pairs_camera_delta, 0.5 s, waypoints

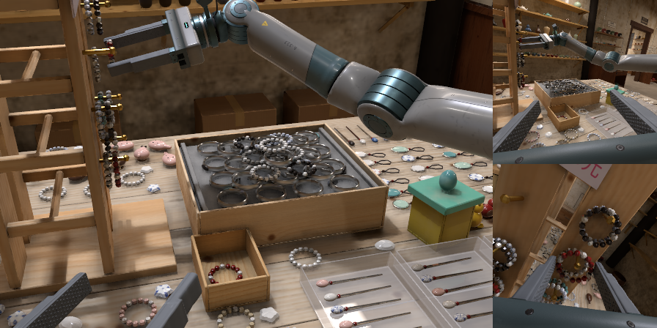R -256 -208 985, -96 28 -6, -25 -75 61, 70. L -120 130 535, 33 -38 87, 92 -8 -39, 128. Camera 666, 0 -89 -46

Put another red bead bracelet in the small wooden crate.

R: position x=+90 y=+45 z=+1 rotation rx=-1.2 ry=+5.6 rz=-7.0 grip=-5 | L: position x=+1 y=-1 z=+1 rotation rx=+0.0 ry=+0.0 rz=+0.1
